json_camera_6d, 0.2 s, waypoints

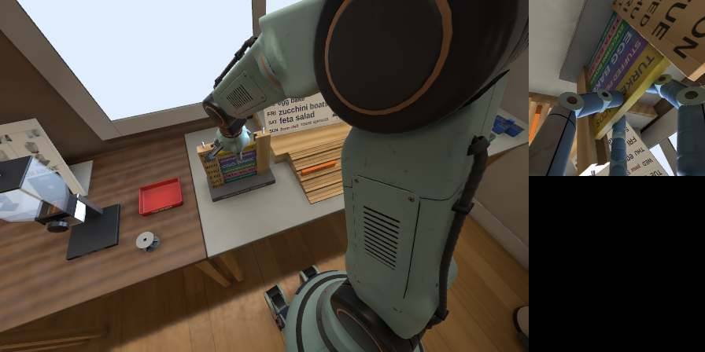R -94 -80 663, -5 28 96, -34 -91 25, 33, tips 0 0 140, 29 21 147, -31 21 146. Base. Camera 692, 0 -57 -82
{"arm": {"position": [-0.094, -0.080, 0.663], "rotation": [-0.939, 0.312, -0.146, -0.340, -0.907, 0.249], "gripper": 0.033, "thumb": [0.000, 0.000, 0.140], "index": [0.029, 0.021, 0.147], "middle": [-0.031, 0.021, 0.146]}, "base": [0.000, 0.000, 0.000]}

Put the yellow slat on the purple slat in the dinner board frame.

{"arm": {"position": [-0.094, -0.080, 0.664], "rotation": [-0.939, 0.309, -0.148, -0.338, -0.907, 0.251], "gripper": 0.052, "thumb": [0.000, -0.013, 0.146], "index": [0.037, 0.025, 0.147], "middle": [-0.039, 0.025, 0.146]}, "base": [0.000, 0.000, 0.000]}
